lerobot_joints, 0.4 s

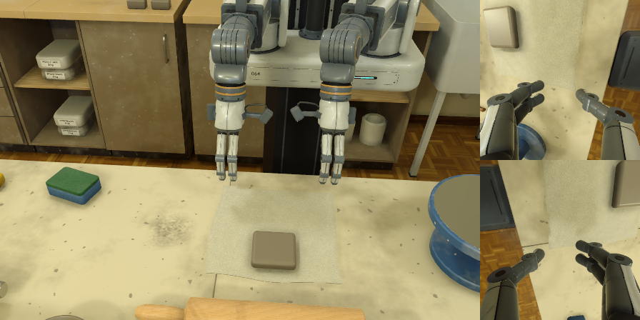R joints 4 94 20 1 -82 -2, 539 -198 64, 21 0 -98, 98 -4 21, 47, tips 0 -33 146, 12 32 147, -12 32 146. L joints -22 94 31 -6 -77 22, 545 1 70, 31 -1 -95, -95 0 -31, 48, tips 0 33 145, 12 -32 146, -12 -32 146. Torso joints 621. Camera 1250 -124 606, -80 -6 -59, -8 100 0
{"right_j1.pos": 3.8, "right_j2.pos": 94.3, "right_j3.pos": 19.8, "right_j4.pos": 1.0, "right_j5.pos": -82.3, "right_j6.pos": -1.6, "right_grip.pos": 38, "right_thumb_x.pos": 0.0, "right_thumb_y.pos": -32.6, "right_thumb_z.pos": 145.6, "right_index_x.pos": 11.5, "right_index_y.pos": 31.9, "right_index_z.pos": 146.7, "right_middle_x.pos": -11.5, "right_middle_y.pos": 31.8, "right_middle_z.pos": 146.4, "left_j1.pos": -21.7, "left_j2.pos": 94.1, "left_j3.pos": 30.9, "left_j4.pos": -6.2, "left_j5.pos": -76.8, "left_j6.pos": 22.0, "left_grip.pos": 38, "left_thumb_x.pos": 0.0, "left_thumb_y.pos": 32.9, "left_thumb_z.pos": 145.3, "left_index_x.pos": 11.5, "left_index_y.pos": -32.0, "left_index_z.pos": 146.5, "left_middle_x.pos": -11.5, "left_middle_y.pos": -32.0, "left_middle_z.pos": 146.5, "t1.pos": 621.1}

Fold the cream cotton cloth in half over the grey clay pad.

{"right_j1.pos": 3.2, "right_j2.pos": 94.1, "right_j3.pos": 20.9, "right_j4.pos": 0.3, "right_j5.pos": -82.4, "right_j6.pos": -1.7, "right_grip.pos": 38, "right_thumb_x.pos": 0.0, "right_thumb_y.pos": -32.9, "right_thumb_z.pos": 145.7, "right_index_x.pos": 11.5, "right_index_y.pos": 32.2, "right_index_z.pos": 146.7, "right_middle_x.pos": -11.5, "right_middle_y.pos": 32.5, "right_middle_z.pos": 146.7, "left_j1.pos": -21.7, "left_j2.pos": 93.7, "left_j3.pos": 30.9, "left_j4.pos": -6.2, "left_j5.pos": -76.5, "left_j6.pos": 21.2, "left_grip.pos": 38, "left_thumb_x.pos": 0.0, "left_thumb_y.pos": 32.9, "left_thumb_z.pos": 145.4, "left_index_x.pos": 11.5, "left_index_y.pos": -32.4, "left_index_z.pos": 146.5, "left_middle_x.pos": -11.5, "left_middle_y.pos": -32.4, "left_middle_z.pos": 146.5, "t1.pos": 621.1}
